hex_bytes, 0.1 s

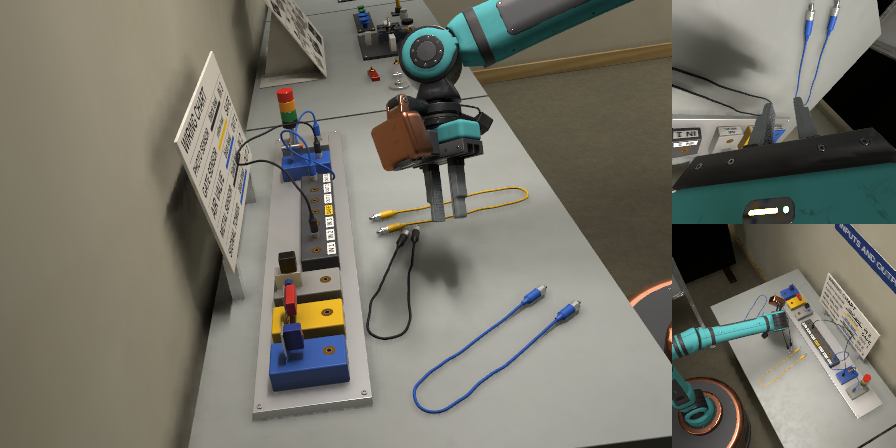R 93 502 860, -1 81 -59, 74 -39 -55, 28. Camera 627, -7 50 86, 99 14 0

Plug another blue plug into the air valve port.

8008598478008CA824BFF
